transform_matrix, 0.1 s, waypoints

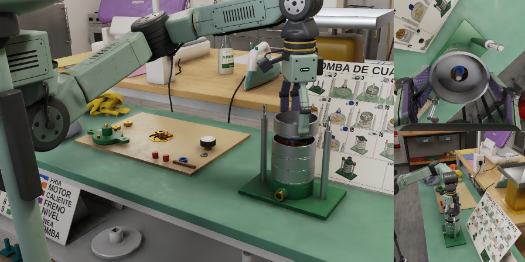R 604 -390 185, 0 0 -100, -78 -63 0, 94. Base. Camera -210 -719 495, 75 55 -36, 58 -81 -4
matrix: 0.625 -0.780 0.001 0.604 -0.780 -0.625 -0.003 -0.390 0.003 0.002 -1.000 0.185; gripper: 0.094
base: 0.000 0.000 0.000

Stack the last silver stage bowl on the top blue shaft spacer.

matrix: 0.626 -0.780 0.000 0.604 -0.780 -0.626 -0.003 -0.385 0.002 0.002 -1.000 0.172; gripper: 0.084
base: 0.001 0.000 0.000
